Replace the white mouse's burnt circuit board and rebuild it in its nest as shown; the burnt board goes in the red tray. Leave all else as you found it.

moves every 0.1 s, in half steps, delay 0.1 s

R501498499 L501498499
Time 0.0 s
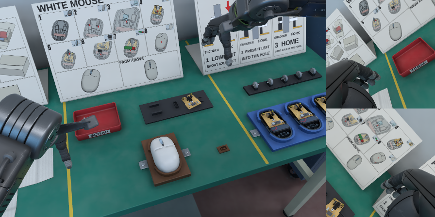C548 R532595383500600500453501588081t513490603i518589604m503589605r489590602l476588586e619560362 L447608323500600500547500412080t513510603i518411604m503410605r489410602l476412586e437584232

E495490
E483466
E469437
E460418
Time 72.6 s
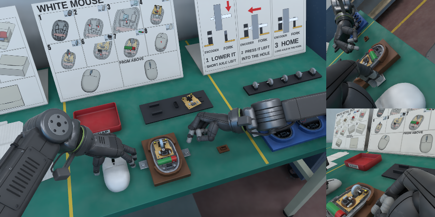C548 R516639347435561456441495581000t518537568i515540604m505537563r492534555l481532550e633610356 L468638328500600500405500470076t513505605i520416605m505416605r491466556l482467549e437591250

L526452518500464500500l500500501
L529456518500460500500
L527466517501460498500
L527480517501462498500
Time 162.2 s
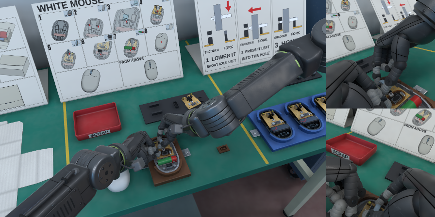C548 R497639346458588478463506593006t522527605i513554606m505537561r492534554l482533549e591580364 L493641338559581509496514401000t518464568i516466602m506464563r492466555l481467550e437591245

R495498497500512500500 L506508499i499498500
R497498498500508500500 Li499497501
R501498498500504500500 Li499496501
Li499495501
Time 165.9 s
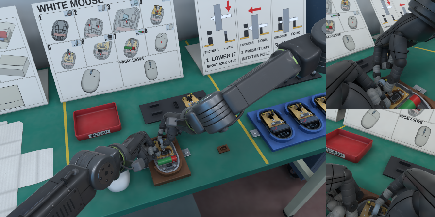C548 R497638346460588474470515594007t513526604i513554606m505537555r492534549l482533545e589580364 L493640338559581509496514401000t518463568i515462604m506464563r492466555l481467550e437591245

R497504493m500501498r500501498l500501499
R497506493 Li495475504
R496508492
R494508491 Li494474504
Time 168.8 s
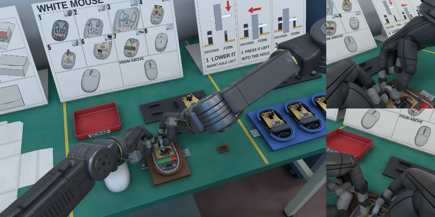C548 R497639346460588473470515594008t513526604i513555606m505538553r492535547l482534543e589580364 L492639342559581509496514401000t518463568i513454606m506464563r492466555l481467550e437591247

Li500501500
R503500499 Li500501499
Li500503499
L503500499i501504499
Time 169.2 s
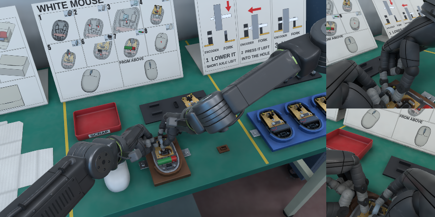C548 R497638346460588473470515594008t513526604i513555606m505538553r492535547l482534543e589580364 L492639342558581509496514401000t518463568i514456605m506464563r492466555l481467550e437591248

L502508501i501504499
L504514505i500502499
L503520507
L505522506
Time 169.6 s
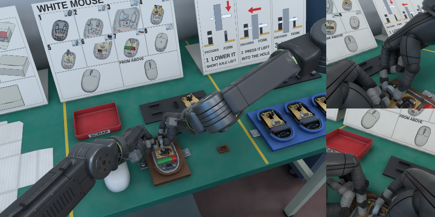C548 R497638346460588473470515594008t513526604i513555606m505538553r492535547l482534543e589580364 L492640343558581509496514401000t518463568i515461604m506464563r492466555l481467550e437591248

Rt502527488i506469485r499501499l500501499 L505524503i499497502
Li499495502
L504522498i499495502
L502520497i499496502
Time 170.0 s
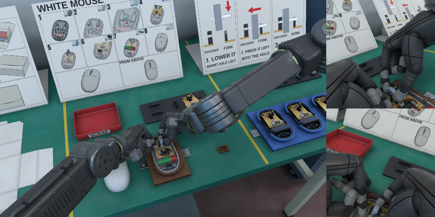C548 R497638346459588474470515594007t513527604i512555606m505538553r491536547l482535542e589580364 L492641344559580510496515401000t518464568i515465603m506464563r492466555l481467550e438592250

Li499495502
L504518498i499494502
Li499493503
Li498489504
hold
Li498490503
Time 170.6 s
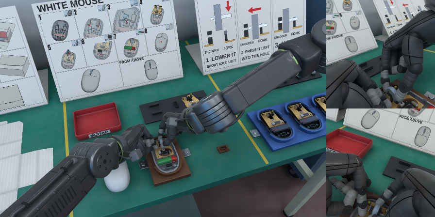C548 R497638346459588474470515594007t513526604i512555606m505538552r491536547l482535542e589580364 L492641344559580510496515401000t518463568i515465603m506464563r492466555l481467550e438592250

Li498489503
Li497487504
Rt501527488 Li497486504
hold
Li497487504
Li497486504
R504500501 Li497485504
R506498502 Li496483504
R506494502
R508492503
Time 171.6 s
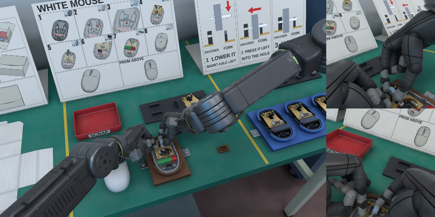C548 R497638346459588474470515594007t513527604i512555606m505538552r491536547l482535542e590580364 L492640344559580510496515401000t518463568i515464603m506464563r492466555l481467550e438592249

R509490504
R509490504
Rt500522490 Li496483504
Rt502511495i503484493r500500501l500500501 Li496483504
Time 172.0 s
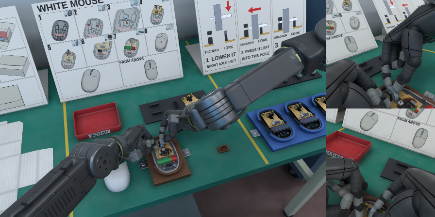C548 R498636347459588474471514595000t513535601i514547604m505538552r491536547l482535542e591579364 L492640343559580510496515401000t518463568i515463603m506464563r492466555l481467550e437592249

R499504497t504509496i503486494m500500501 Li496480504
R500500500500500500500t502492504i499506503m500499510r501498509l501498508 Li496481504
Rt500496504i499503503
Rt500498503i500501502r500499506 Li496480504
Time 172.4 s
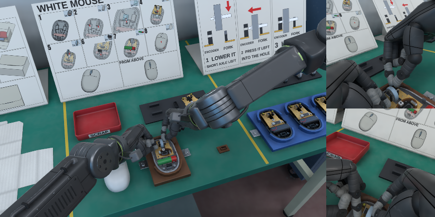C548 R498636347459588474471514594000t512536601i514545604m505537555r491535549l482534545e591578365 L492640343559581510496515401000t518463568i515464603m506464563r492466555l481467550e437592249

Rt500503501i500497500
Rt501504499i501495499
Rt501507497i501492497m500500499r500500499l500500499 Li496480504
Rt501503498i501495498 L503514499i496479504
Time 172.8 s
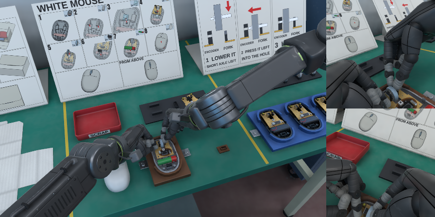C548 R498636347459588474471514595000t512534605i514546606m505537562r492534555l482533550e591578364 L492640343559580510496515401000t518463568i515463603m506464563r492466555l481467550e438592249

R499500502t501494500i500504499 L501506498
Rt500487501i499511500m500500501r500500501 L501498496i495478504
R500498500t500486501i499513500l500500501 L499492497i495478504
R499498497 L499486494
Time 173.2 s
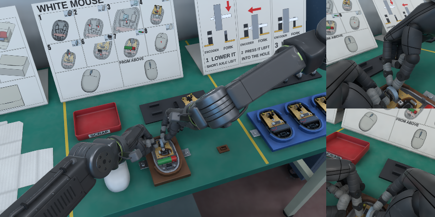C548 R498636347459588474471515594000t513530604i514549605m505537562r492534555l482533549e591578364 L492640343558581509496514401000t518463568i514456606m506464563r492466555l481467550e437592249

R498500496 L499480494i497489501
R496504495i500501500 L496478495i498491501
R492506494 L493478495i500504499
R495508494 L492480494i502513498
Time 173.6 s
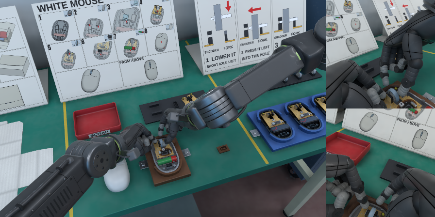C548 R497636347459588474471515594014t513521604i513558605m505537562r492534556l482533550e590578364 L491638342558581509496514401000t518463568i512444608m506464563r492466555l481467550e437591247

R498510496 L491480492i502514497
R501510498 L491480492i502510498
R503512499 L491480492i501504499
L495484494i500502499
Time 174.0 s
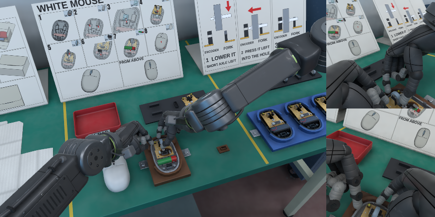C548 R496638346459588474471515594015t513521604i513558605m505537562r492534556l482533550e589579364 L489634341558581509496514401000t518463568i514458605m506464563r492466555l481467550e437590245

hold
hold
R503500499 Li500502500
hold
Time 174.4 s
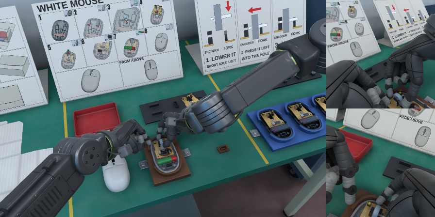C548 R496639346459588474471515594015t513521604i513558605m505537562r492534556l482533550e589580364 L488632341558581509496514401000t518463568i514460604m506464563r492466555l481467550e437589244

Rt500501500
Rt500505500i500497500 Li500499500
R504498498
Rt499500500i500497500
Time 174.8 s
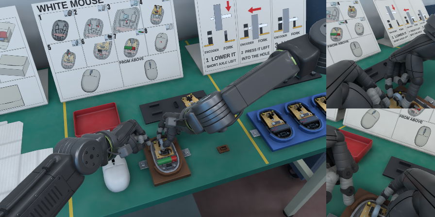C548 R496639346459588474471515594013t513522605i513558605m505537562r492534556l482533550e589580364 L488632341558581509496514401000t518463568i515462604m506464563r492466555l481467550e437589244

R504498498t500499500i500496501
Rt500503499i500499500
Rt501509498i501494498m500500499r500500499l500500499
Rt501514496i501490496m500500497r500500497l500500498
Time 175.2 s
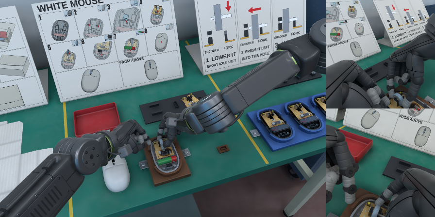C548 R496639346459588474471515594012t513522605i513555606m505537562r492534556l482533550e589580364 L488632341558581509496514401000t518463568i515460604m506464563r492466555l481467550e437589244

Rt501514496i502488496l501500498
Rm500500497l501500498
R503500499m500500497r500500498l501500498
Rr500500498l500500498
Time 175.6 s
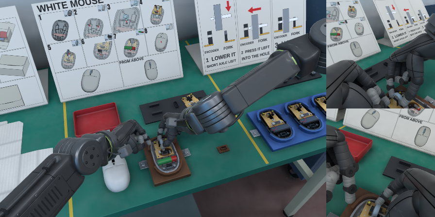C548 R497639346459588474471515594009t513525604i514555605m505537559r492534553l483533548e589580364 L488632341558581509496514401000t518463568i515460604m506464563r492466555l481467550e437589244

R503498499m500500497r500500498l500500498
R503494499
R503490499m500500498r500500498l500500498
R503488499m500500498r500500498
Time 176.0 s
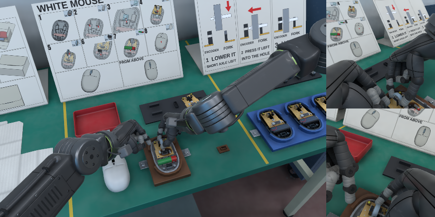C548 R497638346459588474471515594009t513525604i514555605m506537556r492533551l482533546e589580364 L488632341558581509496514401000t518463568i515460604m506464563r492466555l481467550e437589244

R504486498
R504486498
R506484499m500501498r500501499l500501499
R506484499
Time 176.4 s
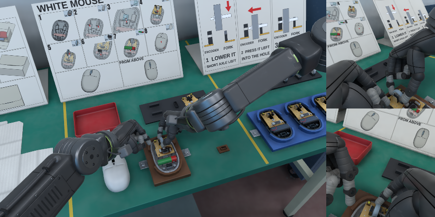C548 R497636346459588474471515594009t513525604i514555605m506537554r492533549l482533544e590579364 L488632341558581509496514401000t518463568i515460604m506464563r492466555l481467550e437589244

R504484501
R504484501
R504488501r500501499l500501499
R503492499
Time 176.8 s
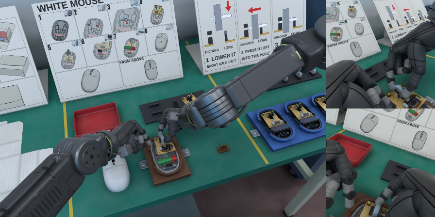C548 R497634346459588474471515594009t513525604i514555605m506538552r492534548l482534544e590577364 L488632341558581509496514401000t518463568i515460604m506464563r492466555l481467550e437589244

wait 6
R504498498
hold
hold
R501498498
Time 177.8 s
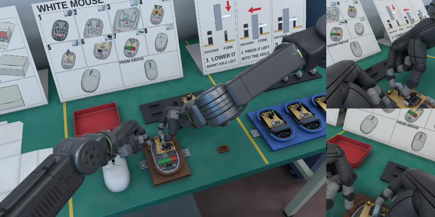C548 R497633346459588474471515594009t513525604i514555605m506538552r492535547l482535543e591577364 L488632341558581509496514401000t518463568i515460604m506464563r492466555l481467550e437589244

hold
hold
hold
R525500510 L520500509501500506500
R547500520 L538500519500500510500
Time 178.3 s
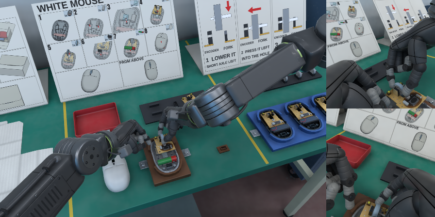C548 R497633346459588474471515594009t513525604i514555605m506538552r492535547l482535543e590577364 L488632341558581509496514401000t518463568i515460604m506464563r492466555l481467550e437589244

R564502530501500503500 L553502525499502512500
R571500532 L558502528501502513500e506484558
R569502531t503513497r499501500 L557504527501502513500
R566502531 L554502527501500513500
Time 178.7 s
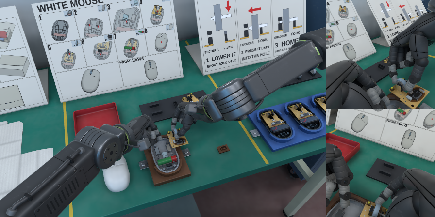C548 R507633351458587474470514595009t513525604i514555605m506538552r492535547l482535543e601577366 L496633345553584508494514401000t518463568i515460604m506464563r492466555l481467550e437588251

R556512529 L552502526500500514500
R546522525e546506497 L552502526500500514500
R538528519 L552502526501502513500
R536530518 L552504524501500513500
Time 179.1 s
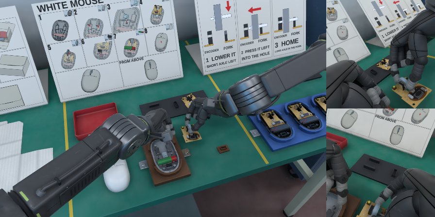C548 R516636356458587474470514595009t514525605i514555605m506538552r491536547l482535543e612578366 L504634350546589508493513401000t518463568i515460604m506464563r492466555l481467550e439587261

R536532515t500512496i501488496 L537504516
R534530514
R523522509 L506498502
R512510504
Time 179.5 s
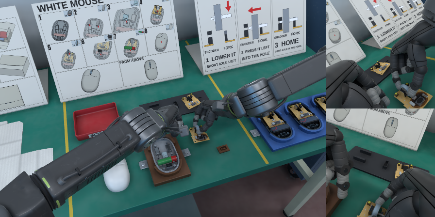C548 R522641359458587474470514594009t514525604i513555605m506538552r491536547l482535543e618581365 L510635353542590508492512401000t518463568i515460604m506464563r492466555l481467550e442588268

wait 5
R499498497
hold
hold
hold
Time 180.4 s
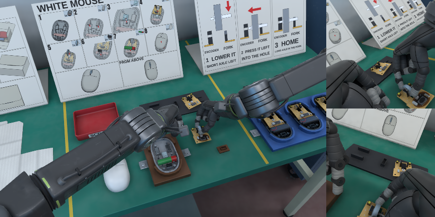C548 R523642359458587474470514594009t514525604i513555605m506538552r491536547l482535543e620581365 L510635353542590508492513401000t518463568i515460604m506464563r492466555l481467550e442588268

hold
R501502498
R500504500
R501506498
R501506498
R501506498
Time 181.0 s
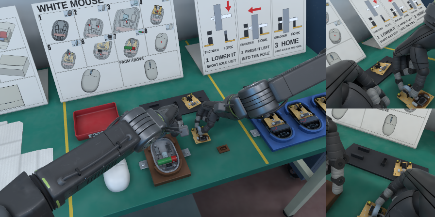C548 R523643359458587474470514594009t514525604i513555605m506538552r491536547l482535543e619582365 L510635353542590508492513401000t518463568i515460604m506464563r492466555l481467550e442588268

R500506500
R500506500
R501506498
Rt500513496
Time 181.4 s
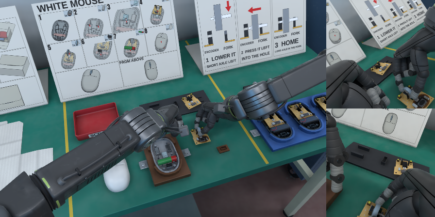C548 R523644359458587474470514594009t514525604i513555605m506538552r491536547l482535543e619583365 L510635353542590508492513401000t518463568i515460604m506464563r492466555l481467550e442588268

hold
R501498498
hold
hold
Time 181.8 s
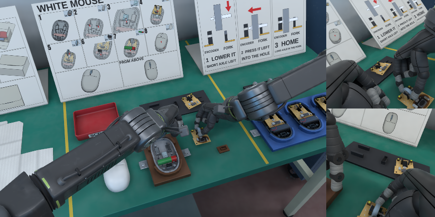C548 R523644359458587474470514594009t514525604i513555605m506538552r491536547l482535543e619583365 L510635353542590508492513401000t518463568i515460604m506464563r492466555l481467550e442588268

hold
hold
hold
Rt500508498i501493498
Rt500501500i500499500
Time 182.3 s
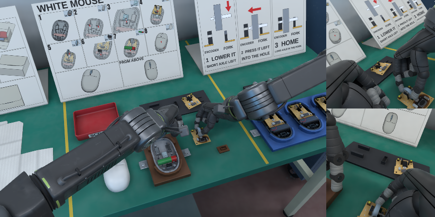C548 R523644359458587474470514594009t513525604i513555605m506538552r491536547l482535543e619583365 L510635353542590508492513401000t518463568i515460604m506464563r492466555l481467550e442588268

Rt500499500i500501500
Rt500498500i500501500
Rt500498500i500502500
Rt500498500i500502500
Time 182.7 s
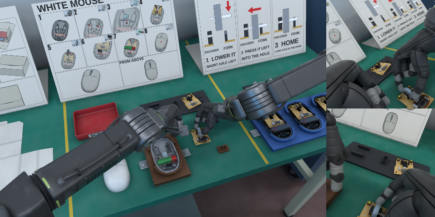C548 R523644359458587474470514594012t513523604i513557605m506538552r491536547l482535543e619583365 L510635353542590508492513401000t518463568i515460604m506464563r492466555l481467550e442588268

Ri500502500
Rt500497500m500499502r500500501l500500501
R501496498m500499505r500499504l501498503
R503490499m500500506r500499503l500499503
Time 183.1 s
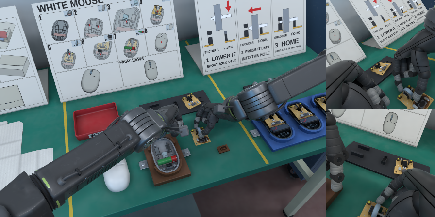C548 R523644359458587474470514594015t513520604i513559605m506537553r491536548l481535543e619583365 L510635353542590508492513401000t518463568i515460604m506464563r492466555l481467550e442588268

R504482498i500501500m500500505r500499505l501498503
R504476501m500500505r500499504l500499504
R503478499r500499504
Rr500500502
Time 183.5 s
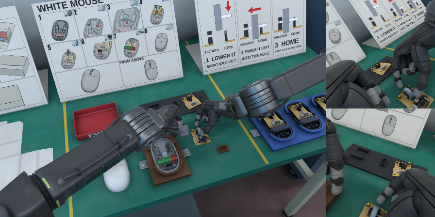C548 R523641360458587474470514594017t513519604i513560605m506537561r491534554l482533548e620582365 L510635353542590508492513401000t518463568i515460604m506464563r492466555l481467550e442588268

Rm500500501l500500501
R501498498r500500501
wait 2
R521494505 L509502497508494506500
R541490511 L517504497516490511500
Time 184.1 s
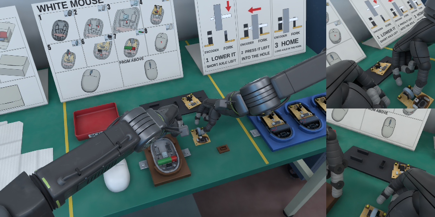C548 R523640360458587474470514594017t513519604i513560605m506537562r491534556l482533550e620581365 L510635353542590508492513401000t518463568i515460604m506464563r492466555l481467550e442588268

R556488517 L522506496521484515500
R561488518 L526506498525484517500
R560488519501500498500 L526506498525482517500
R555490519 L526506501523484516500
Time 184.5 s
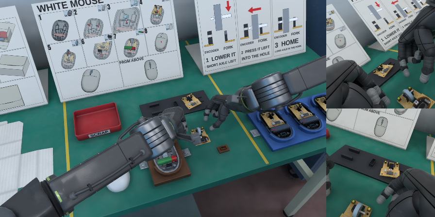C548 R531639362458587474470514595017t513519604i513560605m506537562r491534556l482533550e629580363 L512636353534592520498522403000t518463568i515460604m506464563r492466555l481467550e443593269

R538492512 L525512503516488511500
L527518504
R506498499 L528524502
L526524501
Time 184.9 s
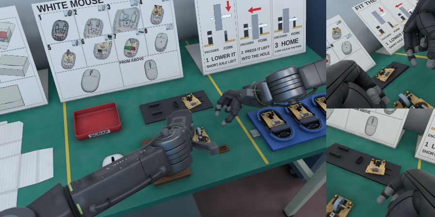C548 R538637365459587474471514595017t513519604i513560605m506537562r491534556l482533550e637579360 L517638354525591532503532405000t518463568i515460604m506464563r492466555l481467550e446601272

L520518499
hold
hold
hold
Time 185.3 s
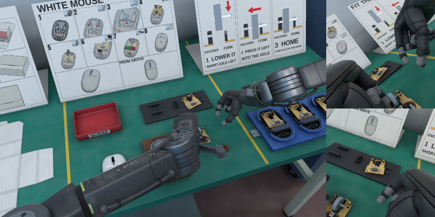C548 R539637365459588474471514595017t513519604i513560605m506537562r491534556l482533550e637579359 L520641354525591532503533406000t518463568i515460604m506464563r492466555l481467550e448604274

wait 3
L498500499
hold
hold
L499498497
hold
hold
L502504501
L503508502e504502508
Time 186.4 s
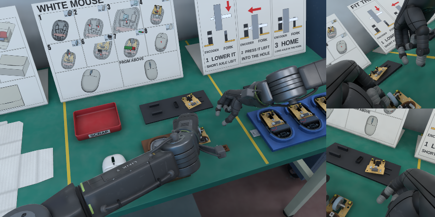C548 R538637365459588474471514595017t513519604i513560605m506537562r491534556l482533550e637579360 L520641354525591532503533406000t518463568i515460604m506464563r492466555l481467550e448604274

Re494494501 L505512503
L503510499
L501510498
L499508497
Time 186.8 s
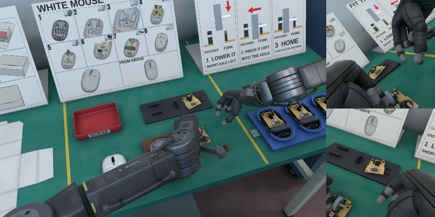C548 R539637365459588474471514595017t513519604i513560605m506537562r491534556l482533550e637579360 L521643355525591532503533406000t518463568i515460604m506464563r492466555l481467550e448605275

hold
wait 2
L501500498
L501506498
L501510498
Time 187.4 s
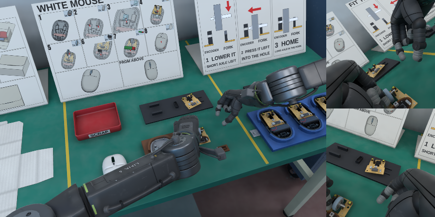C548 R538637365459588474471514595017t513519604i513560605m506537562r491534556l482533550e637578360 L520644355525591532503533406000t518463568i515460604m506464563r492466555l481467550e449605275

L498514499
L498516499
L499516497i499497501
L501520498
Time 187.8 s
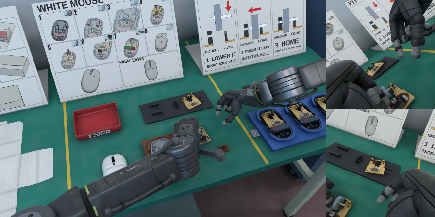C548 R539637365459588474471514595017t513519604i513560605m506537562r491534556l482533550e637578360 L520646355525591533503533406000t518463568i515460604m506464563r492466555l481467550e449607274

L501522498
L500524500
hold
Li500502500
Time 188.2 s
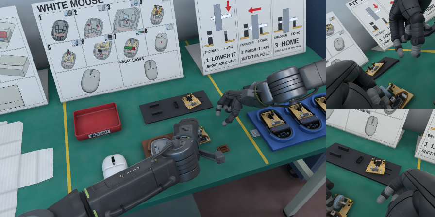C548 R539637364459588475471514595017t513519604i513560605m506537562r491534556l482533550e637578360 L520646355525591534503534406000t518463568i514458605m506464563r492466555l481467550e449607274

L502526501497498501500i500503499
hold
Li500501499
hold
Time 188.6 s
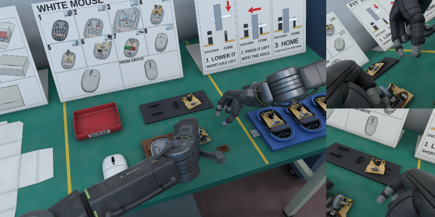C548 R539637364459588475471514595017t513519604i513560605m506537562r491534556l482533550e637579360 L520646355525591534504535406000t518463568i514459605m506464563r492466555l481467550e449608274

Li500499500
Li500498501
Li501503499
L499502502500500500500i501504499
L501508503497500501500i500505498
